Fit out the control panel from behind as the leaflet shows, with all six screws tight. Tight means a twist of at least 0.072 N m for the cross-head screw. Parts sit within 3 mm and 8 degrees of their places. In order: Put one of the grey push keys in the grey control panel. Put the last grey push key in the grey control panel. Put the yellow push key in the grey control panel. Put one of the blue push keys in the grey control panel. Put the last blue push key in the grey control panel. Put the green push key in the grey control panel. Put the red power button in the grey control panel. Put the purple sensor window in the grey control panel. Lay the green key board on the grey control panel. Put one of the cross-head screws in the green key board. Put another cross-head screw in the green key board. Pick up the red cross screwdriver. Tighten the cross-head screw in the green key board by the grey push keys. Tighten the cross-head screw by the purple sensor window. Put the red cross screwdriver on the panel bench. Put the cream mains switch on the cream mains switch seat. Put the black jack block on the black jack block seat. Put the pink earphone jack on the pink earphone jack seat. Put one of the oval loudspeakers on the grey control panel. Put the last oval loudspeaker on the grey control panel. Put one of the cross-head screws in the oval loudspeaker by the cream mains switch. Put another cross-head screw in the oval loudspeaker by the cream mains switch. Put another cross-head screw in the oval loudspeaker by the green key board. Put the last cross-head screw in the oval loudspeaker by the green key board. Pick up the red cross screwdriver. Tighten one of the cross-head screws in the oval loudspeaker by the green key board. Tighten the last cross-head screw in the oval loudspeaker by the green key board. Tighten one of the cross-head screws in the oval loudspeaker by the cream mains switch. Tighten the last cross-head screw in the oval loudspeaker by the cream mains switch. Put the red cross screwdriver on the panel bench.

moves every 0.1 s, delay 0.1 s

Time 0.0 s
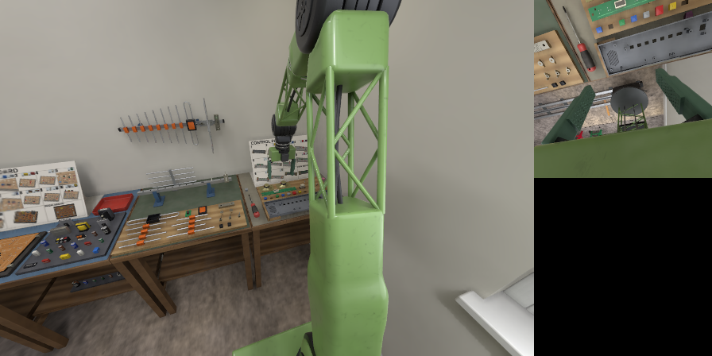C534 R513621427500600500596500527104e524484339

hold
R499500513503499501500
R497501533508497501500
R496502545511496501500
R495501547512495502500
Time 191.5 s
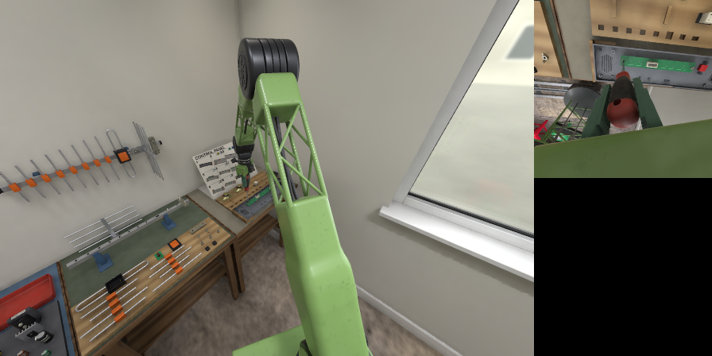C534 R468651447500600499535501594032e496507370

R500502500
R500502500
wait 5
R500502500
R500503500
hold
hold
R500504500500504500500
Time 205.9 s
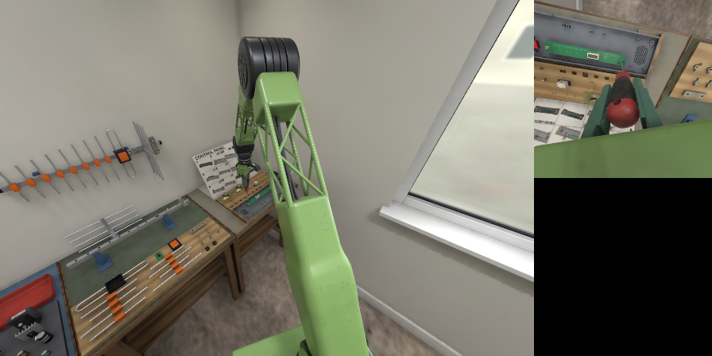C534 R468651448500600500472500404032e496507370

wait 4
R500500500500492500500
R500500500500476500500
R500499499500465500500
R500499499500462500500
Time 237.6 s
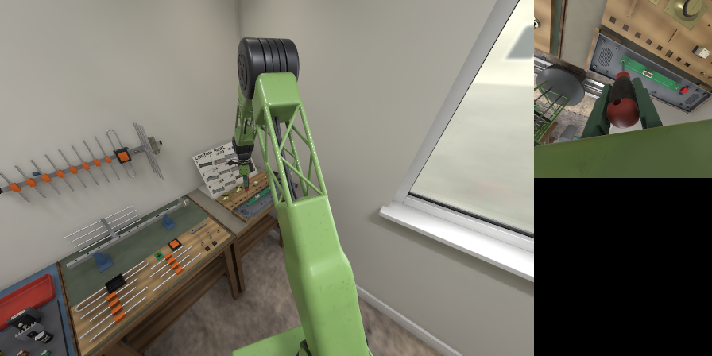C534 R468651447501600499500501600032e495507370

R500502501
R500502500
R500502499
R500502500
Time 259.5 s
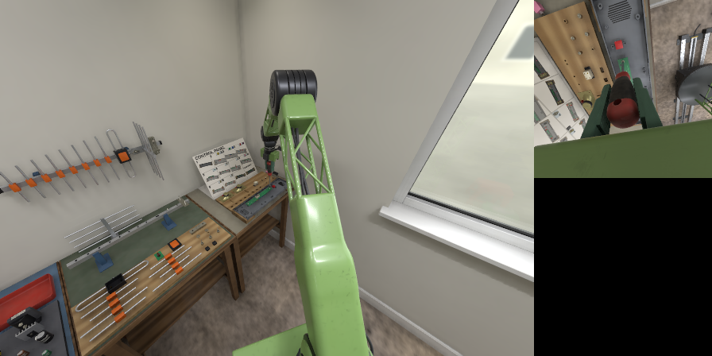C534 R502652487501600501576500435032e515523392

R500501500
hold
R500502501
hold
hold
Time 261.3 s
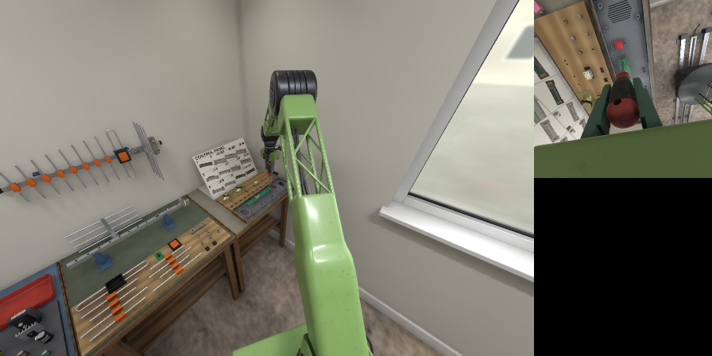C534 R502652487501600500576500435032e515523392

hold
R500501499
hold
R500502500
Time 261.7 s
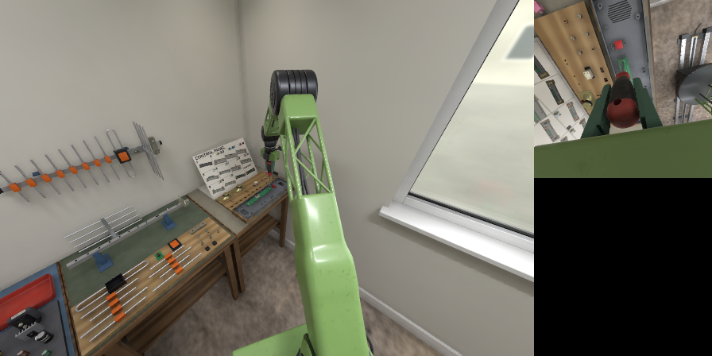C534 R502652487501600501576500435032e515523392

hold
hold
R500501500
hold
R500502500
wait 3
R500499500
hold
R500498500
R500497500
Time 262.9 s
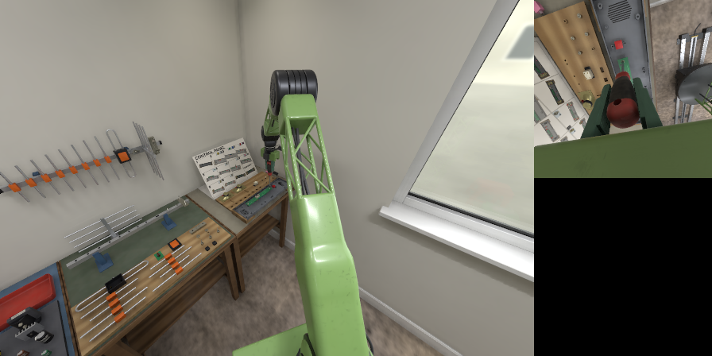C534 R502652487501600500576500435032e515523392

R500497500
hold
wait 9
R500500501
hold
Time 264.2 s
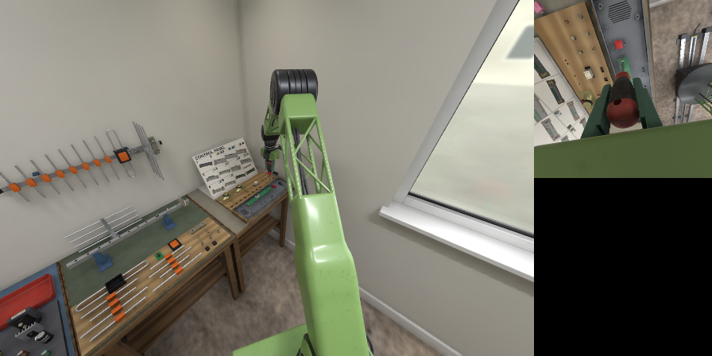C534 R502651487501600500576500435032e515523392

R501500501
R501499500
hold
hold
hold
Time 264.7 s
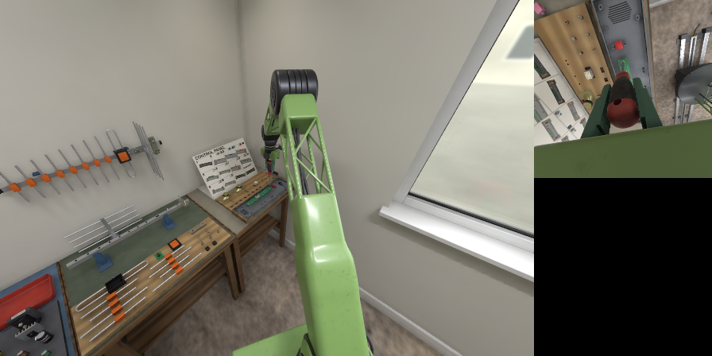C534 R502651487501600500576500435032e515523392

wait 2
R500499500
R500498500
R500497500
R500497500
R500497500
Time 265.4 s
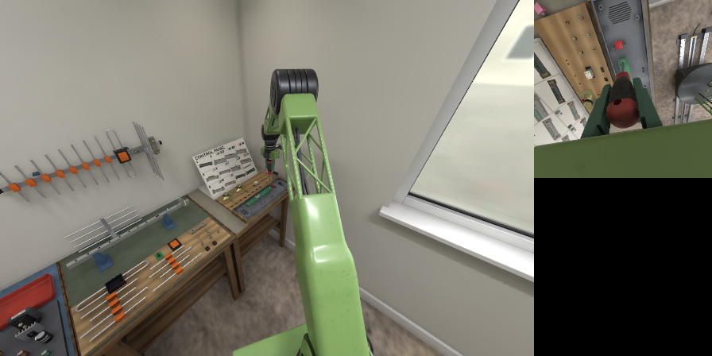C534 R502650487501600500576500435032e515522391

hold
hold
hold
R500500500500491500500
R500500500500475500500
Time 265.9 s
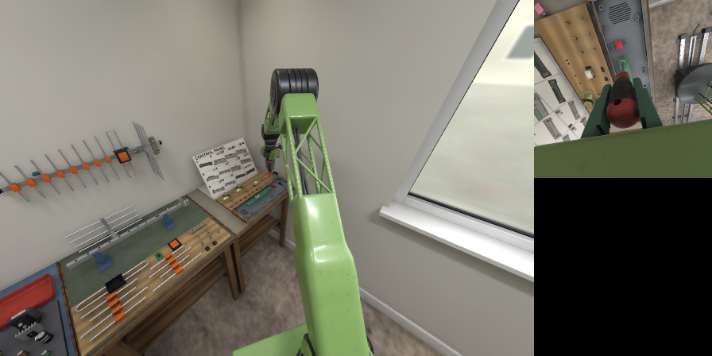C534 R502649487501600500577500436032e515522391

R500500500500464500500
R500500500500461500500
R500500500500461500500
R499499499500461499500
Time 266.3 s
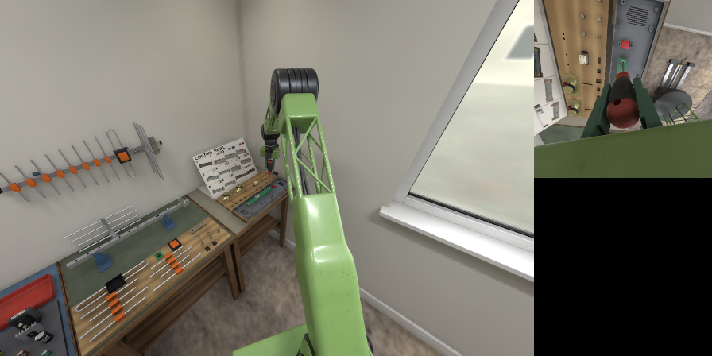C534 R502650487500600501599500485032e515522391

R499499499500461499500
R500500499500460500500
R501500501499460500500
R501499501499461500500
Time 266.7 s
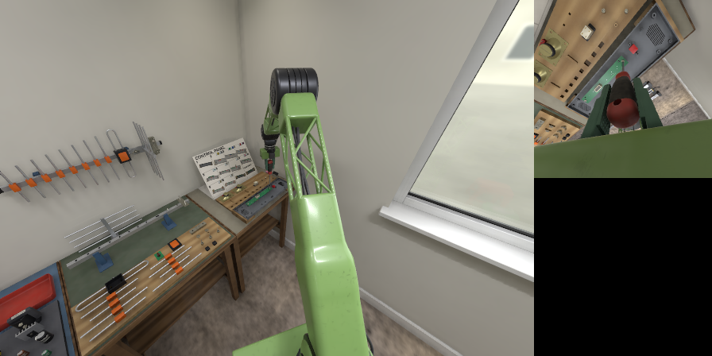C534 R502649487501600501593499538032e515522391

R500500500500461500500
R500500500500461500500
R500500499500461500500
R500500500500461500500
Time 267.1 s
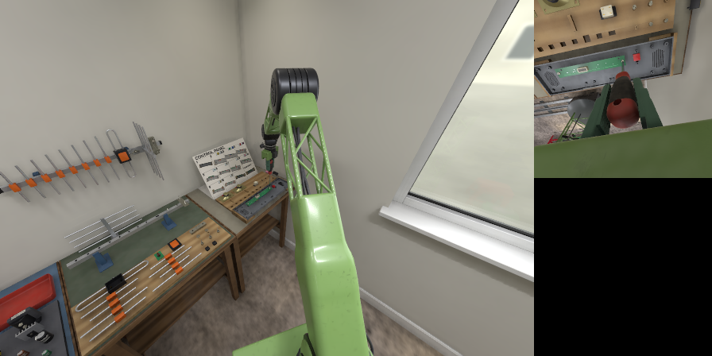C534 R502649487500600500548499588032e515522391

R500499500500460500500
R498500500500460499500
R499500499500461499500
R500499499500461500500
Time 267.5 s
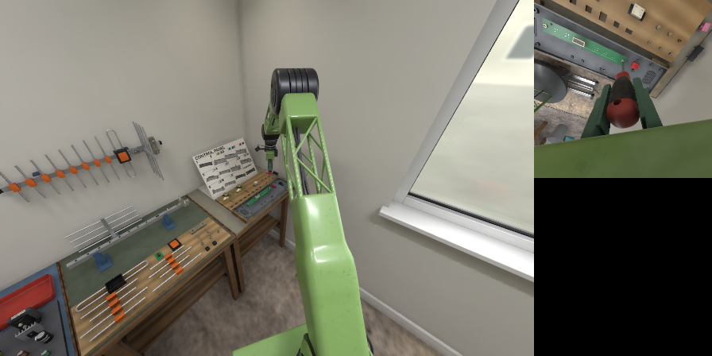C534 R501649487501600501488499599032e515522391

R501500501499461500500
R500500501499461500500
R500500500500460500500
R500499500500469500500
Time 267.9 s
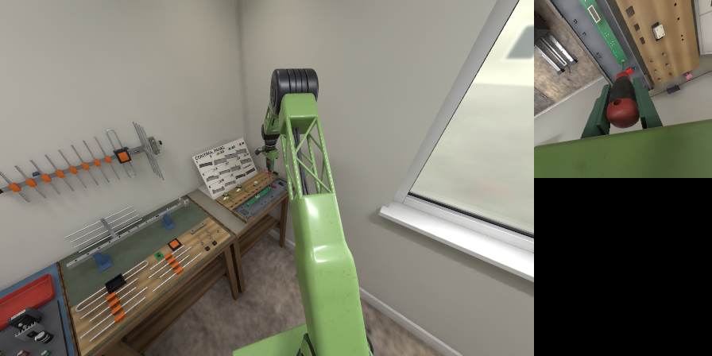C534 R501650487500600500434500575032e515522391

R500500500500486500500
hold
R500499500
hold
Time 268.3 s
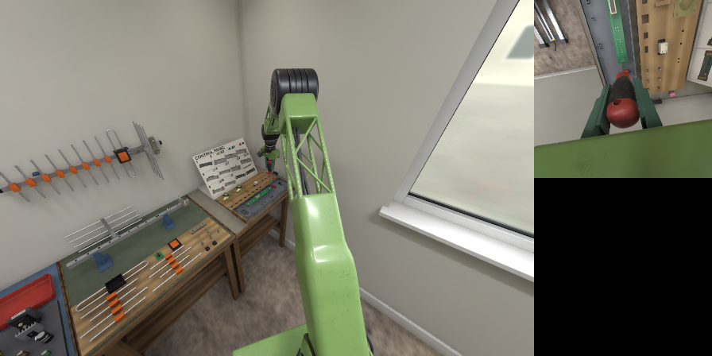C534 R502649487500600500420500560032e515522391

hold
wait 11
R501500500
R501501500
R500502500
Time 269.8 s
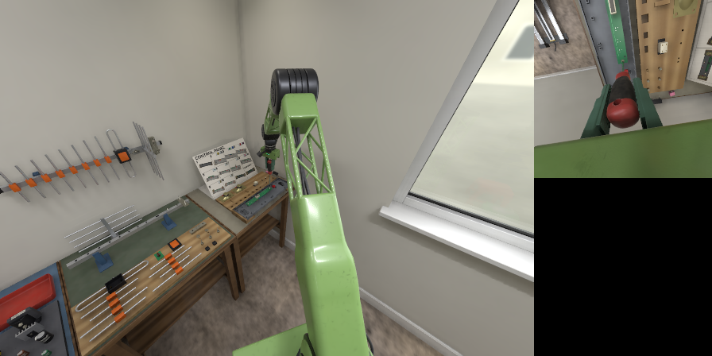C534 R502650487500600500420500560032e515522391

R500502500
R500502500
R500502500
R499503500
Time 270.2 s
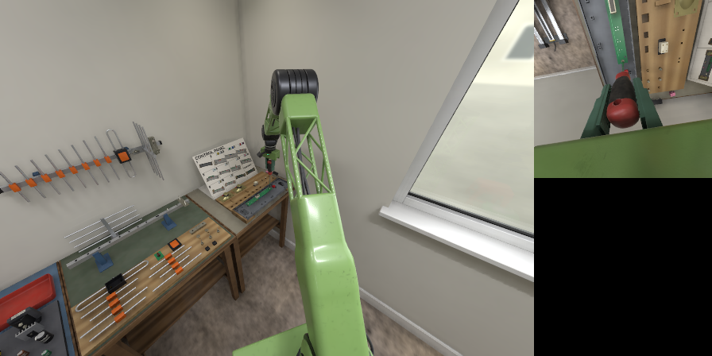C534 R502651487500600500420500560032e515523392

hold
R500502499
R500502499
R500503500
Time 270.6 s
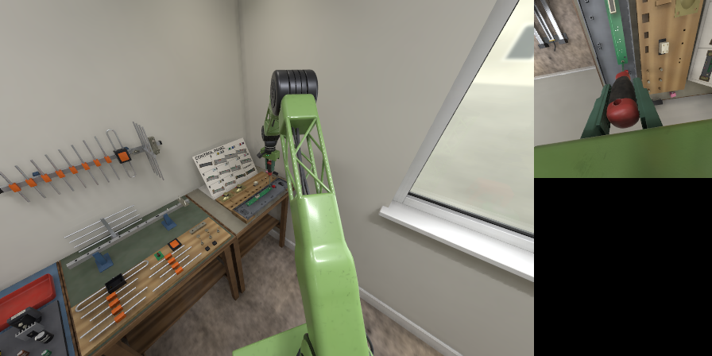C534 R502651487501600500420500560032e515523392

R500503500
R500499501
hold
hold
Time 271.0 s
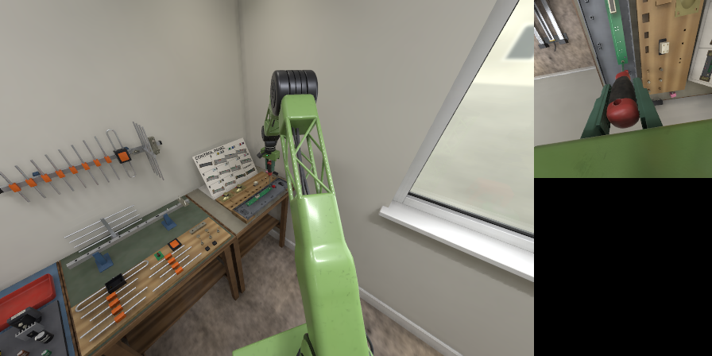C534 R502652487501600500420501560032e515523392

hold
hold
R500500500500500500500
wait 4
R500500500
R500501500
R500502500
R500502500
R500502500500502500500
R500502500500505500500
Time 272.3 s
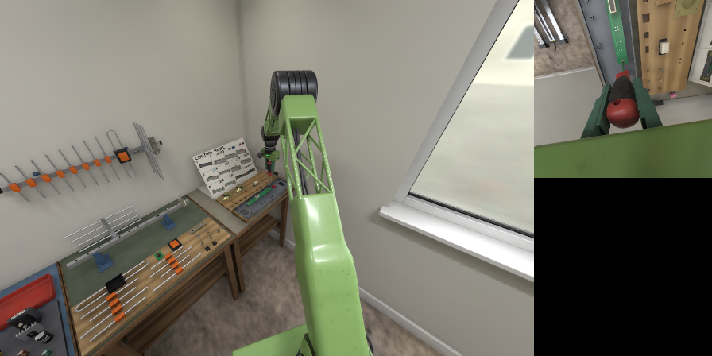C534 R502652487501600500420501560032e515523392

R500502500500507500500
R500502500500508500500
R500502500500508500500
R500502500500508500500
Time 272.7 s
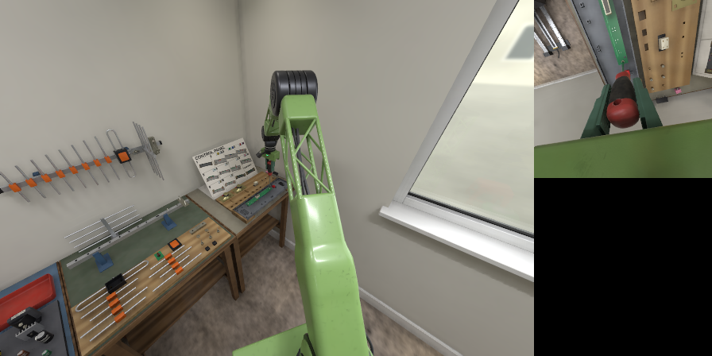C534 R502652487501600500428500569032e515523392

R500502500500508500500
R500502500500508500500
R500502500500508500500
R500502500500508500500
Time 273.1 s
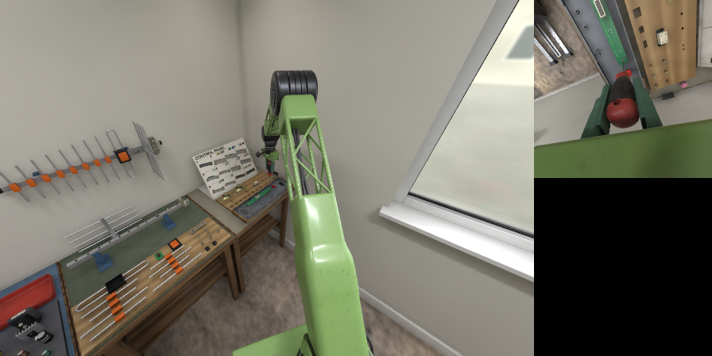C534 R502652487501600500437500578032e515523392

R500502500500508500500
R500502500500508500500
R500502501500508500500
R500502501500508500500
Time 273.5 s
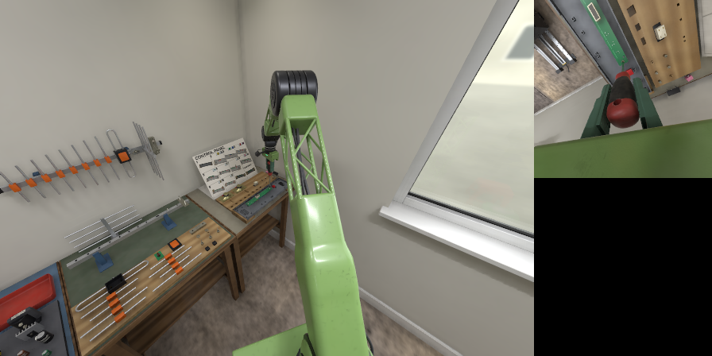C534 R502652487501600500447501585032e515524393

R500502501500509500500
R500502499501509500500
R500502499501508500500
R500502501500508500500
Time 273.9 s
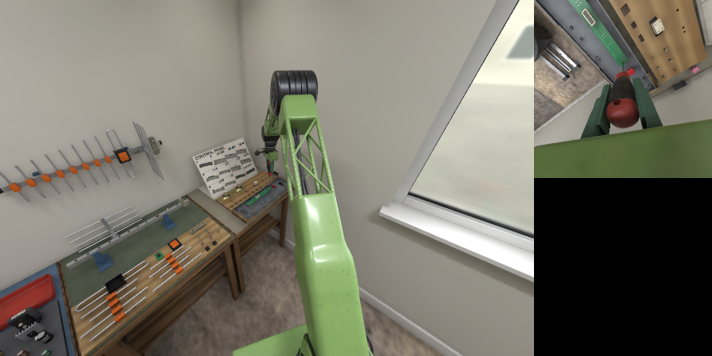C534 R502652487500600500457500590032e515523392

R500502500500508500500
R500502501500508500500
R500502501500508500500
R500502501500508500500
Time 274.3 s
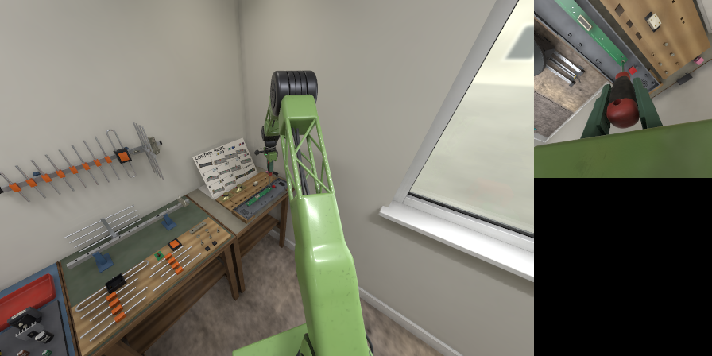C534 R502652487501600499469501595032e515524392

R500502500501508500500
R500501499501508500500
R500502499501508500500
R500502501500508500500
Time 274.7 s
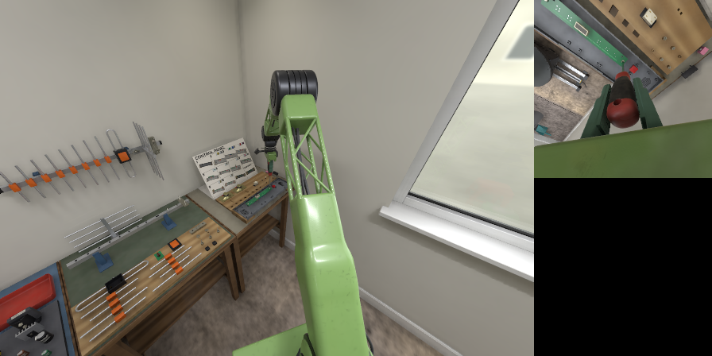C534 R502652487500600501481499598032e515523392

R500501502499508500500
R500502501500508500500
R500501500501508500500
R500501500501508500500
